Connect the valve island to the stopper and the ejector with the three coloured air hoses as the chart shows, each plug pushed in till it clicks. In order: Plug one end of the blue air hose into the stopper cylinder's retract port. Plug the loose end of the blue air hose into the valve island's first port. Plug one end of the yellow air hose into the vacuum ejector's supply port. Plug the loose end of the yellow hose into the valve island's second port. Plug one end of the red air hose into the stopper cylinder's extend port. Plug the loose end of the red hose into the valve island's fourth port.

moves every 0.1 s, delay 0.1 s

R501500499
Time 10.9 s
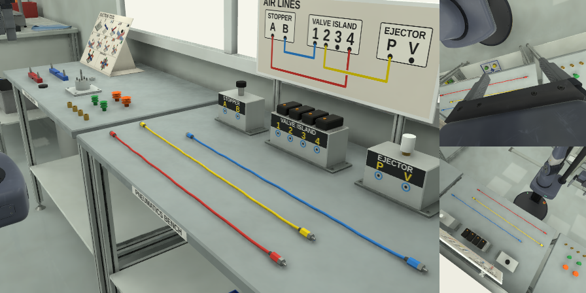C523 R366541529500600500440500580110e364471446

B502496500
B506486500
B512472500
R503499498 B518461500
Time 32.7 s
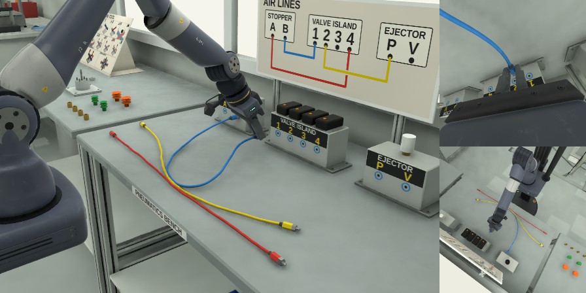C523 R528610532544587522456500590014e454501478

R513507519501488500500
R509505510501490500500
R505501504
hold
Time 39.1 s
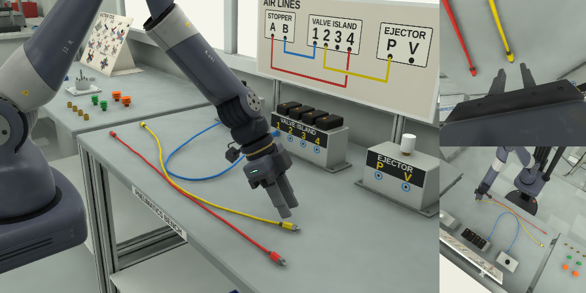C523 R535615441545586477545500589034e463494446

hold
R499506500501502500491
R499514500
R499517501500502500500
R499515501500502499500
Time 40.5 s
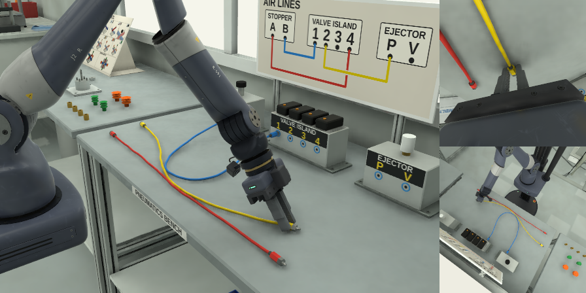C523 R535624442544586475549500587015e468500447

hold
hold
R500495500500498500500
R501486501500495500500
R504479503500490500500
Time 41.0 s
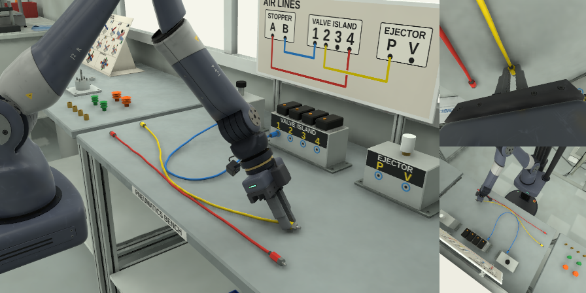C523 R535623442544586476547500588014e468500447

R509475505500485500500
R510479505500487500500
R506489502
hold
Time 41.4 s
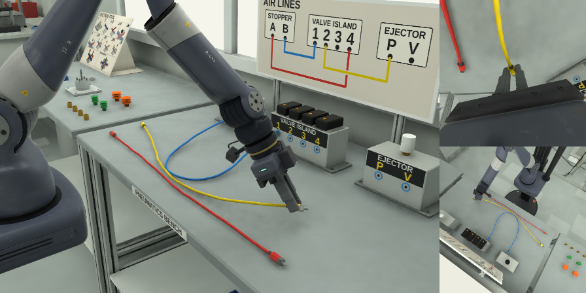C523 R539614444548586485531500595014e463494445

hold
R499499500
R500498501500499500500
R508494505500494500500
R518489511500488500500
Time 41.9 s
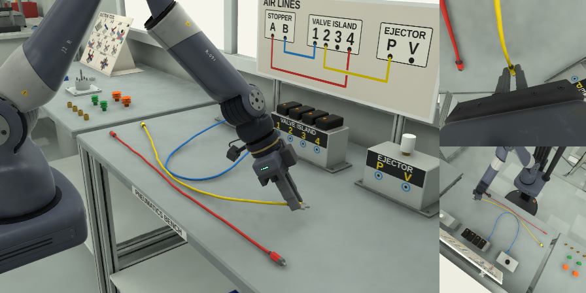C523 R540613444548586485529500596014e462494444

R526486515501484500500
R531486518501482500500
R533490519500481500500
R534494520500481500500
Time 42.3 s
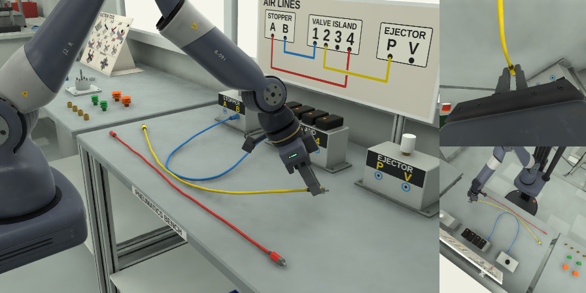C523 R552608451550587498505500600014e464495444

R535498521500481500500
R534501521500481500500
R534505521500480500500
R532508520500480500500
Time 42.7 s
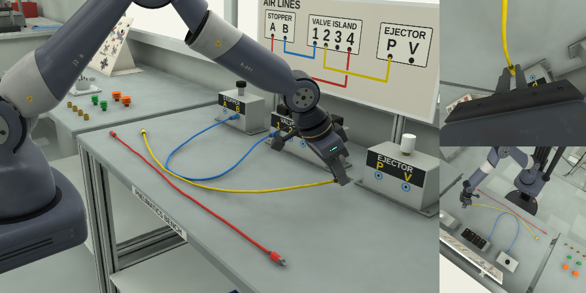C523 R567608461548587512476500597014e472504444

R530510520500481500500
R528510519500481500500
R520507514500483499500
R511504508500487499500
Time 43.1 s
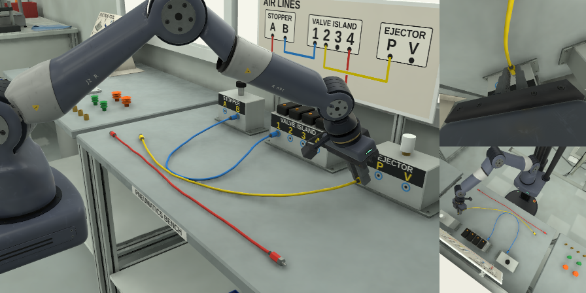C523 R581612470541588525449500586014e482519445

R504501504500492500500
R501500501
hold
hold
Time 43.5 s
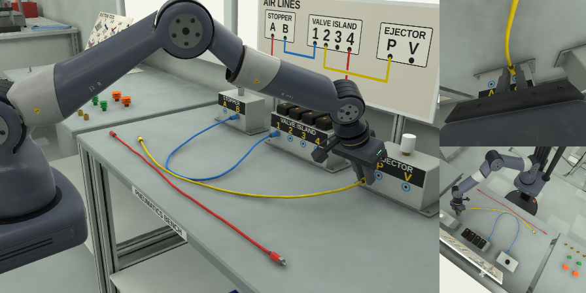C523 R583613471539587529441500581014e485524445

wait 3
R500499500
R503500502
R507500504500501499500
R508499505
R507498505
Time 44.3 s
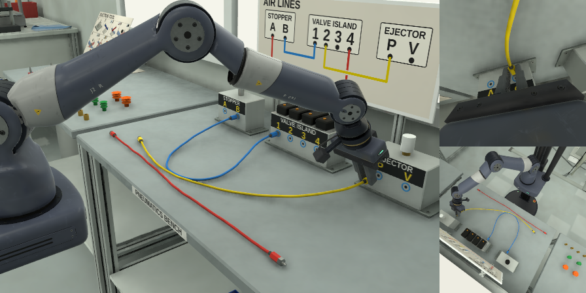C523 R585613472539587528442500581014e485527445

R507499506
R507500505
R507500505
R507500505
